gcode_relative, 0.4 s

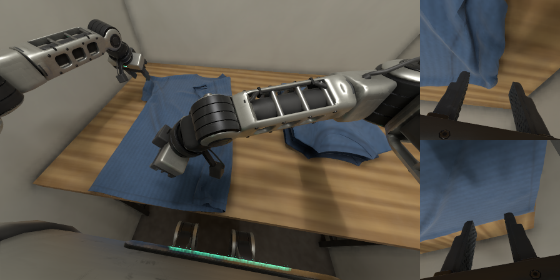R 276 158 92, 7 64 -76, -99 12 0, 36. L 658 385 84, 53 7 -84, 0 100 9, 50. Base. Head 8 52. Camera 114 10 397, 61 9 -79, 14 -99 0

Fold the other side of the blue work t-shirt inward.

T1 G91 G1 X-24.2 Y73.4 Z-16.3 A3.1 B-0.2 C5.2 S35.6
T2 G91 G1 X6.2 Y6.5 Z-8.9
